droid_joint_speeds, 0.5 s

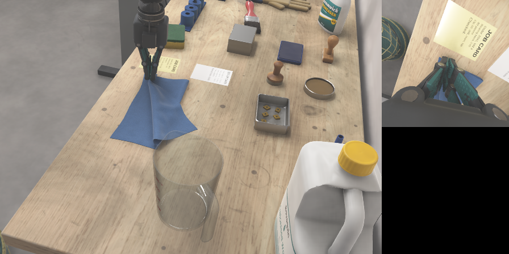R joints 144 -8 -10 97 15 -50 -71, 780 -238 28, 0 -1 -100, 84 -54 0, 2. Torso joints 497. Camera 392 -1044 646, 41 62 -67, 87 -49 7

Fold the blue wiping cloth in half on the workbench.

[0.01, 0.00, 0.01, 0.02, 0.00, 0.01, 0.00, 0.88, 0.000]
